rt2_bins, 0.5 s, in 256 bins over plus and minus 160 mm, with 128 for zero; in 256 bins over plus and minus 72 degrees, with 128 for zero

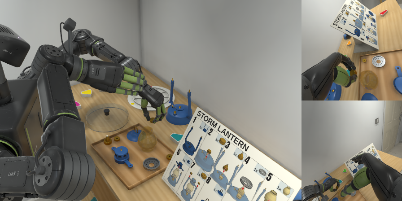R 378 -7 452, 34 73 -60, 91 -41 2, 96, tips 15 -12 123, 21 106 124, 4 106 125, -13 107 122, -28 104 102. L 475 206 150, 0 0 -100, -88 47 0, 15, tips 16 -31 124, 24 -58 124, 5 -63 125, -10 -43 56, -22 -41 51. Base. Camera 414 -817 870, 5 85 -53, 100 -7 -2

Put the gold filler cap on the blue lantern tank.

0 128 128 128 128 128 128 0 128 128 128 128 128 128 128 128 128 128 128 128 128 128 128 177 207 138 128 128 109 254 128 128 128 128 128 128 128 128 128 128 128 128 128 128 128 128 128 128
